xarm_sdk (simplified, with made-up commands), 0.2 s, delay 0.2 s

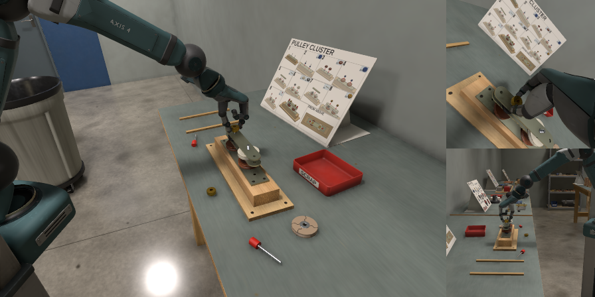R 411 -458 132, 0 0 -100, 59 -81 0, 10, tips 13 29 125, 17 64 126, 7 44 69. Base. Camera -323 -593 505, 84 20 -51, 19 -98 -7
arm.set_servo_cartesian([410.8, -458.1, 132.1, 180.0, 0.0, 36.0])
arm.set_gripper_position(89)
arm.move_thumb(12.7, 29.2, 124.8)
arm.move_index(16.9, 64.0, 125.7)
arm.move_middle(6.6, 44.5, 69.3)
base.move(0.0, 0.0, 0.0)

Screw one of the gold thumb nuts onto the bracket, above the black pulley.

arm.set_servo_cartesian([410.7, -457.7, 132.4, 180.0, 0.0, 36.0])
arm.set_gripper_position(148)
arm.move_thumb(12.7, 24.8, 124.0)
arm.move_index(17.0, 68.8, 125.0)
arm.move_middle(6.6, 44.5, 68.6)
